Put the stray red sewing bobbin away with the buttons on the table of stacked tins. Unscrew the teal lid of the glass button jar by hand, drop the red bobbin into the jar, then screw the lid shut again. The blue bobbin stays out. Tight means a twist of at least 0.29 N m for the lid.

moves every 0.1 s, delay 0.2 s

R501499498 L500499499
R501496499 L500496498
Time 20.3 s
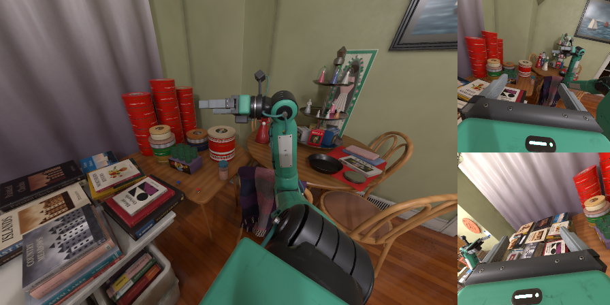C531 R481532372402507519520538590110e558617366 L392537287546508588589499454110e369609186

R500490499e500491500 L501490498e500491501
R500482498e500483500 L501482499e501483500
R501475498e501477501 L501476498e500478501
R501474498e501475502 L501475498e499477502
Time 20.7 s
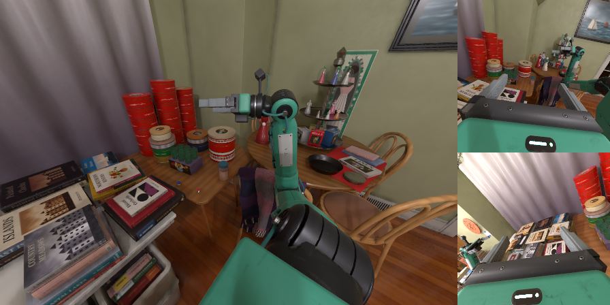C531 R481531372402507519521538590110e558617367 L392536286546508588589499454110e369609186

R500477499e500478501 L500477499e500478501
R500478499e500479500 L500478499e500479501
R500481498e499483498 L500481498e501482499
R501488498e498490496 L501488498e503488498
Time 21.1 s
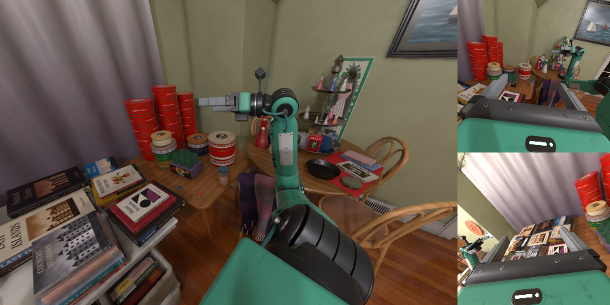C531 R481530372402507519521538590110e558617367 L392535287546508588589499454110e368609187

hold
hold
hold
hold
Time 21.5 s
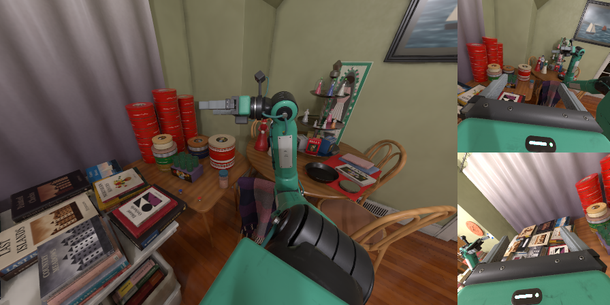C531 R481532372402507519521538590110e558618366 L393537286546508588589499454110e369610186

hold
R497511505495500497500 L506507505501500501500
R493525514489501494496 L513518512
R490539524483503490500 L520528521502499502500
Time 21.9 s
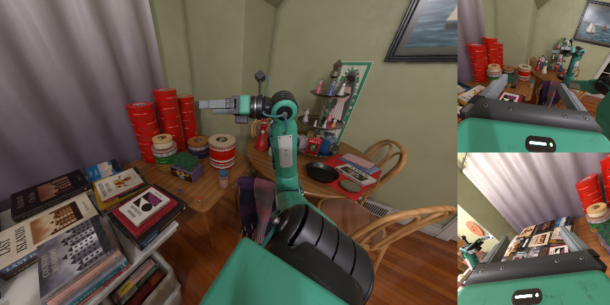C531 R481532372402507519521538590110e558618366 L393537286546508588589499454110e369610186

R489550530478504486497 L526536526503499503500
R491554532476506484500 L528539528503499503500
R494555532476508483497 L527539528502499503500
R496556534476510482500 L528539528502499503500
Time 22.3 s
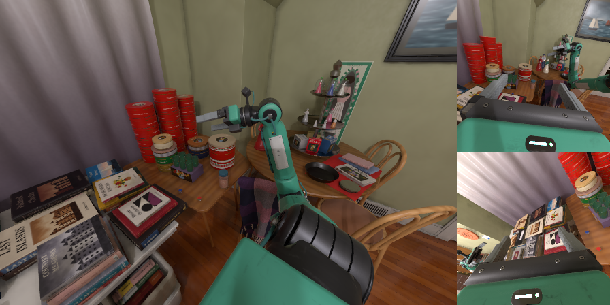C531 R476551384406530518533558574103e561621363 L402551297545506589589504455110e374618189

R499554534476512481497 L527538527503499503500
R504554535476515479500e512480508 L527539527503499503500
R507553535477517478497 L527539528502499503500
R510551535479519478500 L527540528502499503500e528525515
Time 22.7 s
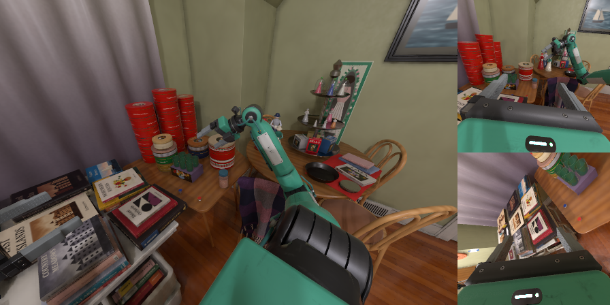C531 R475576400422561515561568542097e568617363 L414569310543504590589510456110e383629193

R514548534481520478496 L527539527502499503500
R516546534482523477500 L528539527502499503500
R518545534484525477496 L527539528503499503497
R518544533487526478500e487477515 L526539528503499503500
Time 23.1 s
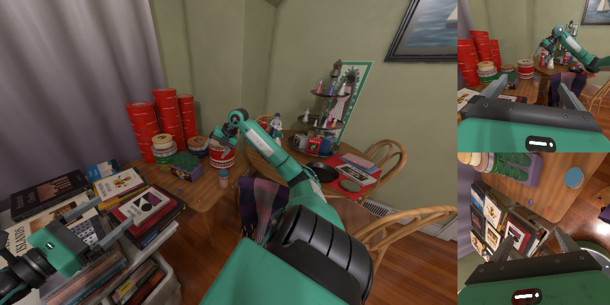C531 R479600416451587509587549500090e571605368 L426586323542503591589516458110e395640199

R518543532489527479497e478487514 L527538528502499503500
R517544531491528480500e473496512 L527537529502499503500
R513546528494529482497e468505510 L526536532502499503500
R504540524497525488500 L526534535502499503500
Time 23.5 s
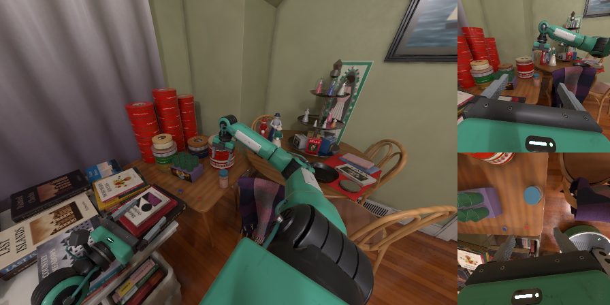C531 R487620431485599503589514456083e566595374 L438604336541502591589521460107e407648204

R495531517500518496500 L525531536502499503500
R494520509501511499500 L525530538502499502500
R495509503501505500500 L523526539
R497501501501502500500 L519521537
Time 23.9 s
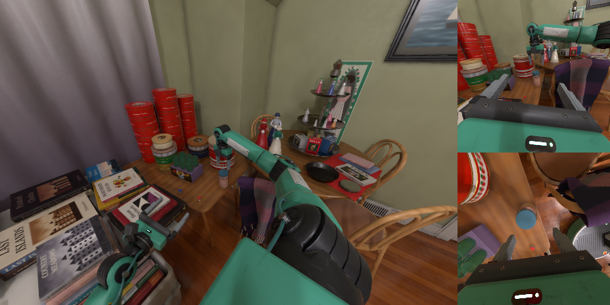C531 R489638441500600499570499428080e554599376 L450619353539500592589527462107e416650213

L515517532500500501500
L510512524
L506506517
L503502508
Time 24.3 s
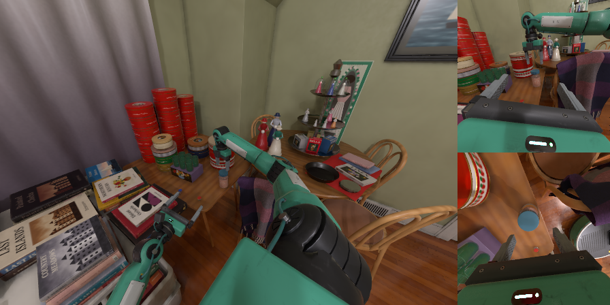C531 R488639442501600500567499426080e552600376 L458628367539500592588528462107e420646226

L501500501
R500499498
hold
hold
hold
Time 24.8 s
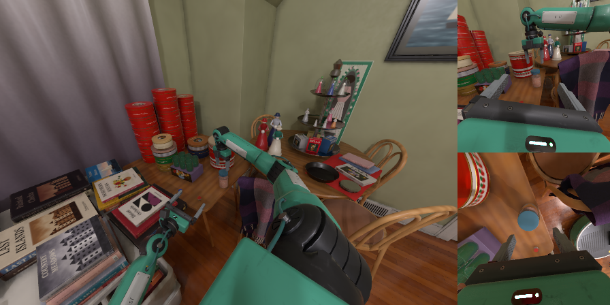C531 R488639442500600500567500426080e552600376 L459630372539500592588528462107e421644231

R500497498 L501497498
L501496497
R501497498
hold
hold
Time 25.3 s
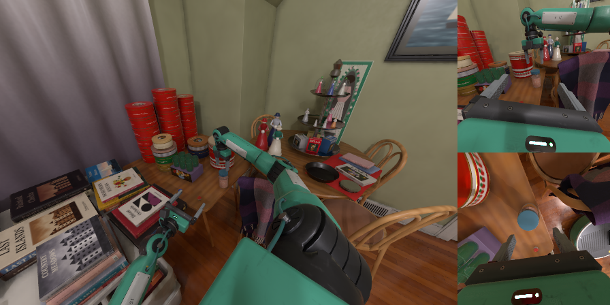C531 R488639442500600500567500426080e552600376 L459630372539500592588528462107e421644231

hold
R502505506
R504513512500500500497
R503522510
R503527506
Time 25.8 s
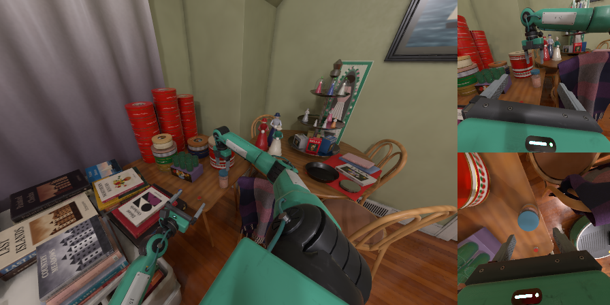C531 R488640443500600500567500426080e552600377 L459630372539500592588528462107e421645231

R502525502
R501519499
R500511499
R500505499
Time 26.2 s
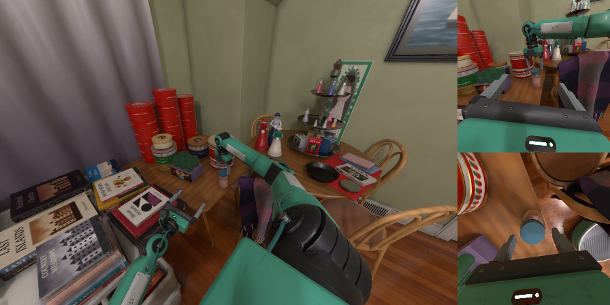C531 R489651446500600499567499426077e549603376 L459630372539500592588528462107e421645230

hold
hold
hold
R501498498500500500460
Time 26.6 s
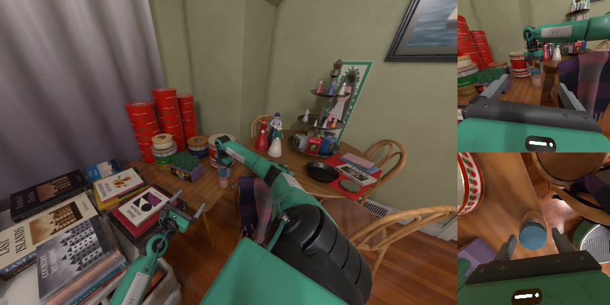C531 R489655447500600500567499426077e549604375 L459630372539500592588528462107e421645230

R500498498500500500460
R500498499500500500460
R500499499500500500490
R500495498501500501490
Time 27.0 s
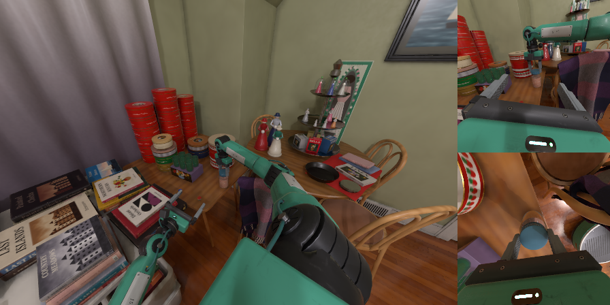C531 R489655446501600500567499426056e549604375 L459630372539500592588528462107e421645231

R500488497501500501490
R499476494
R497466489
R494459480502501502500
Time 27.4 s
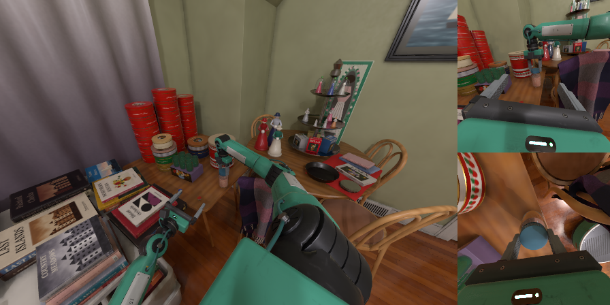C531 R489652446500600500567500426056e550603375 L459630372539500592588528462107e421645230

R490457470504502504500e517495498
R488461460504502504500
R486470453504502504500
R484476449504502505500
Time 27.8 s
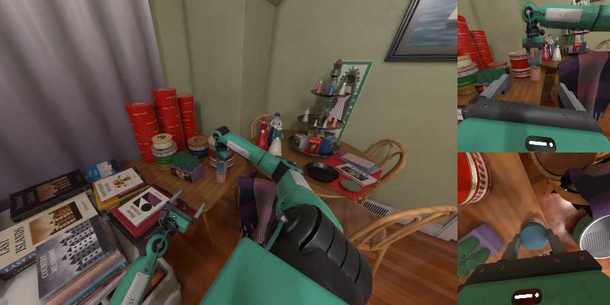C531 R486637438497600504566505425056e557600375 L459630372539500592588528462107e421645230

R483479447504502505500
R484481447504502505500
R483481447504502505500
R482482447504502505500e503494501
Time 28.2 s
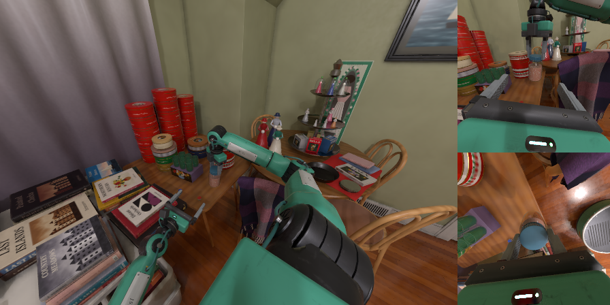C531 R479625414490599512563516424056e566598373 L459629372539500592588528462107e421644231

R480485446504502505500e497498502
R479488445504502505500
R478492445503502505500
R478495449502501504500
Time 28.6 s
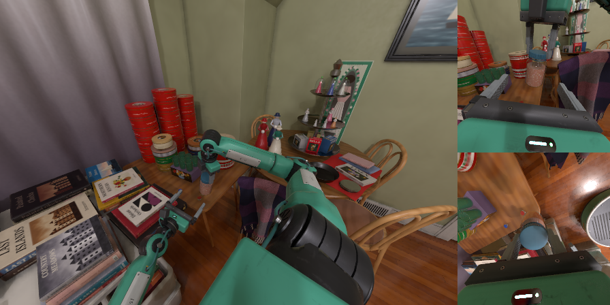C531 R471619391483597519559525423056e568596373 L459629372539500592588528462107e421645231

R481496455e474511504
R485497464e477504505
R489498474e483501505
R493499482e489497504
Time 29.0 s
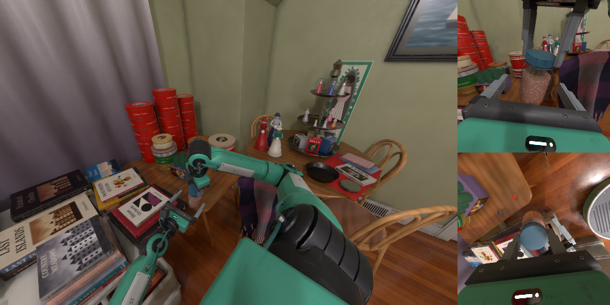C531 R462618370480595522557530423056e557603374 L459630372539500592588528462107e421645231

R496498490e496494504
R499498495e499495502 L501499498500500500460
R500498497e500498501 L501499498500500500460
R500498498e500499500 L501498499500500500460
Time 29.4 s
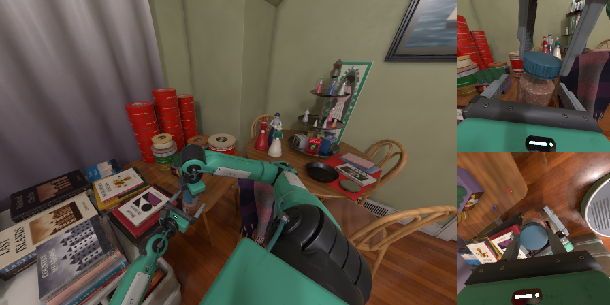C531 R460618364480596521557529423056e552602376 L459630372539500592588528462107e421644231

L500498499500500500460
L499498499500499500490
L499498499500499500490
L499498499500500500490
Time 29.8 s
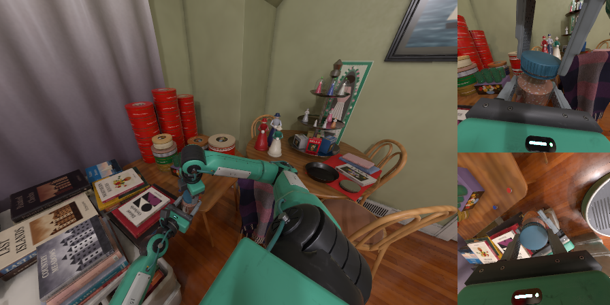C531 R459618364479595522557530423056e552601376 L460630372539500592588528462066e422645231

L499498499
hold
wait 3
R501498498503488497500
R501498498506473493500
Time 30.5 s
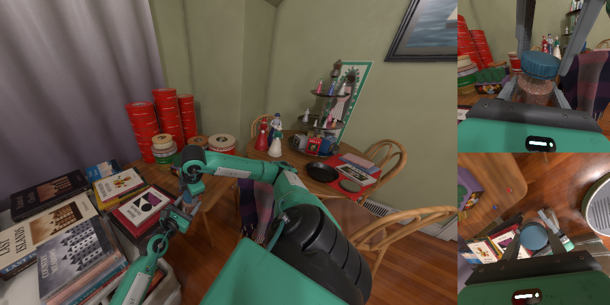C531 R459618364479595522557530423056e552601376 L460630372539501592588528462067e422645231

R501498498509460490500
R501498499511451489500 L499498498500501499490
R501497498511447488500 L500498498500501499490
R501497498511448488500 L500497498500502499490
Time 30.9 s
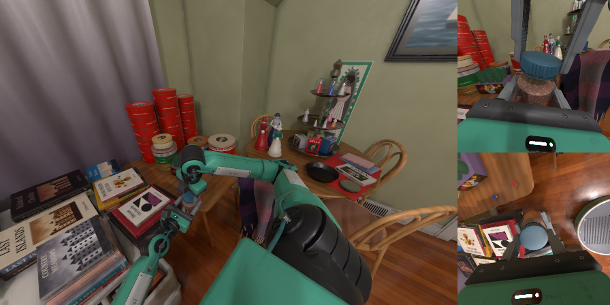C531 R459618364480595522581529449056e552599377 L460630372538500593589528464065e423645231

R500497498510448489500
R500497498510448489500
R501497498510448489500
R501497498510449489500
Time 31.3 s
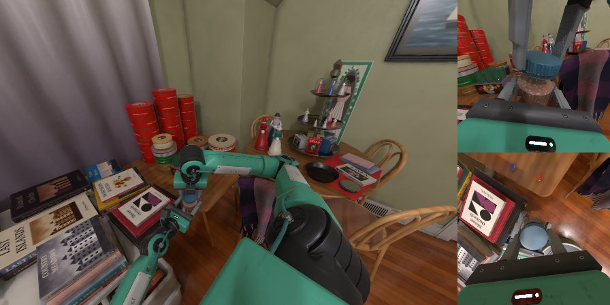C531 R459617364480595523595514526056e554594378 L460630372539501592588528462065e422645231

R501498498510448488500 L499498498501500499500
R501498497510448488500
R501497497510449488500
R502497498510449487500
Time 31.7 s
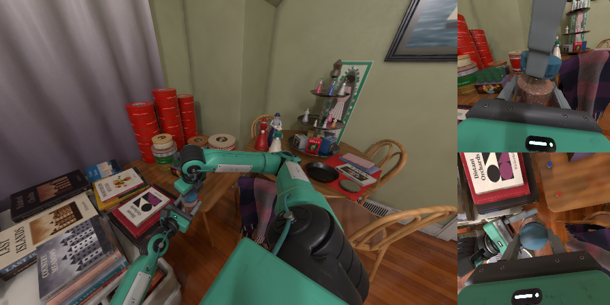C531 R459617364479595523549490587056e555590379 L460630372539501592588528462065e422645231

R502498498510449487500
R502498498510449487500
R502497498510448487500
R502497498510449486500
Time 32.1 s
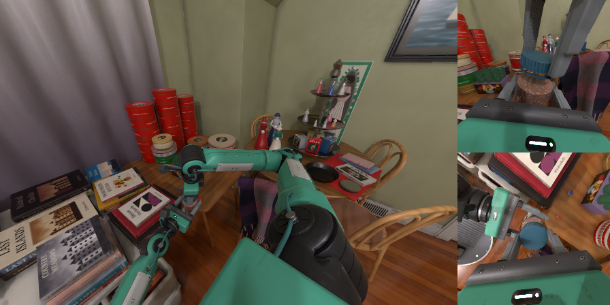C531 R459617364478595523473472592056e556587380 L460630372539501592589527462065e422645231

R502498498511448486500 L499498498
R502498499511449486500
R503498499511449486500
R502498499511450486500
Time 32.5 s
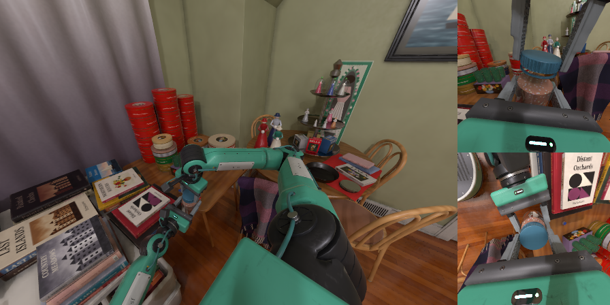C531 R458617364477595522418469548056e557584380 L460630372539500592589526462065e422645231

R502498499512449485500
R502498499512450486500
R502499500511459488500
R502498500509469490500
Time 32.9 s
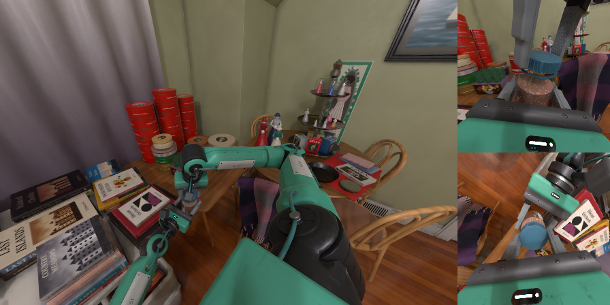C531 R459617363477595521409486461056e557582380 L460630372539499592589526462065e421644231

R502496499506483494500
R501494498502495498500
R501495498
hold
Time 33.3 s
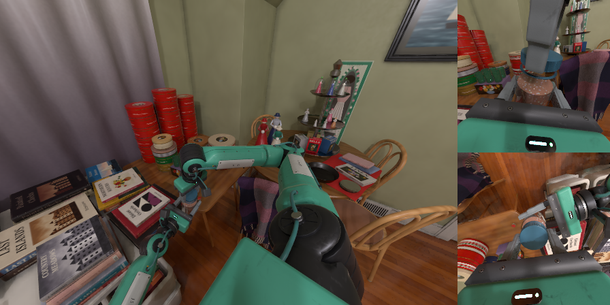C531 R459616363479595522436503424056e556581381 L460630372539500592588528462065e421645231

R501499499500500500500
hold
R501498499
R502494498
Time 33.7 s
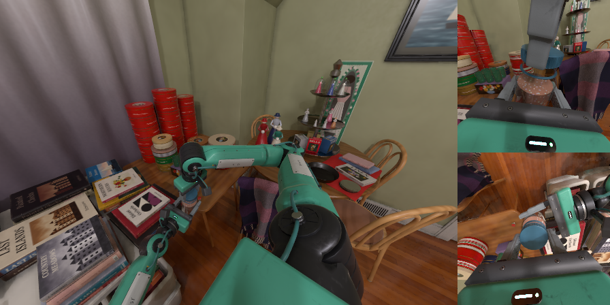C531 R459615363479595522437504422056e556581381 L459630372539500592588528462065e422645231

R503489500500501500500
R506485511499505500500
R508484523497512501500
R509488536494522503500
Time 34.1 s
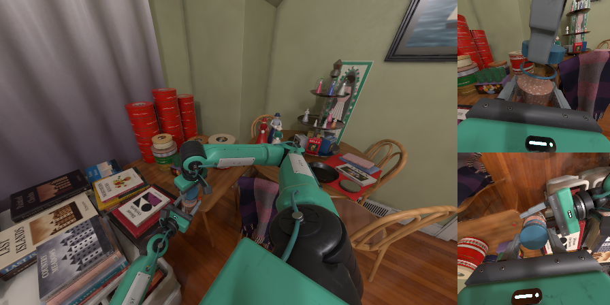C531 R460613363479595522437504423056e557580381 L459630372539500592588528462065e421645231

R509493545491530504500
R509499550491535504500
R509504550492535503500e508497498
R509512548492535503500e503498499
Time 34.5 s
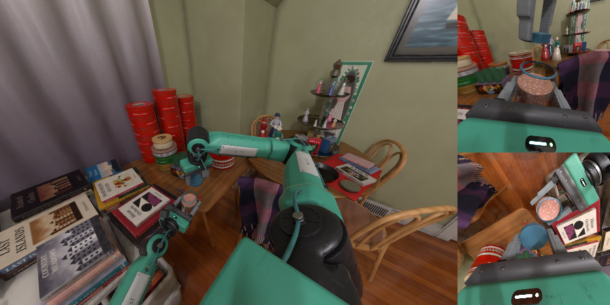C531 R464609379482597518416495446056e563577380 L459630372539500592588528462065e421645231

R508519545492535502500
R508528540493535502500
R507536535494536501500
R506541529494536500500
